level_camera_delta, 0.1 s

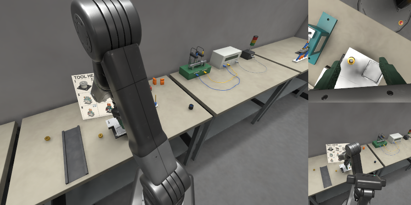R -140 586 478, 17 98 -9, -46 0 -89, 72. Base. Camera 736, 0 68 73, 100 0 0

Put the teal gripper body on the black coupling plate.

R507501500498519497500 B500500500
